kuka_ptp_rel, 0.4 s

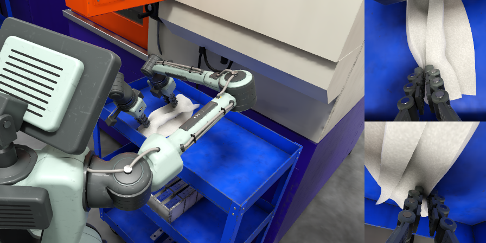R joints 110 47 -118 96 68 -73 -91, 677 -324 755, 44 -33 -84, 59 81 -1, 9. L joints 77 -2 -77 92 50 -84 53, 538 -228 758, 44 -32 -84, -59 -81 0, 3. Torso joints 203. Camera -370 -254 1450, 80 -9 -60, -4 -99 10

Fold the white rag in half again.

R: PTP_REL {A1 -0.39, A2 -3.31, A3 0.33, A4 -2.81, A5 1.48, A6 -2.03, A7 -1.11}
R: GRIP(40.2)
L: GRIP(5.5)
